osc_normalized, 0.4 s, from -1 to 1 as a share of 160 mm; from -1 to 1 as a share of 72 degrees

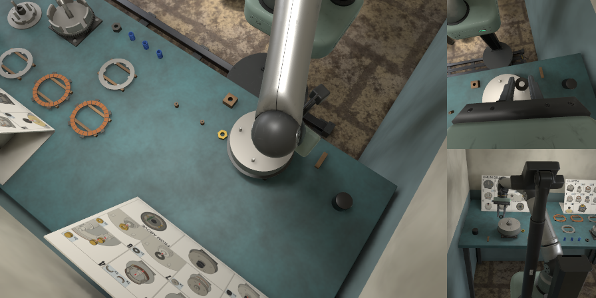R 478 283 184, -55 6 -83, 11 99 0, 28. Camera 811 318 863, -27 -19 -94, -58 81 0

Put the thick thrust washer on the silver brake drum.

[0.045, -0.082, -0.004, 0.007, 0.031, -0.231, 1.00]
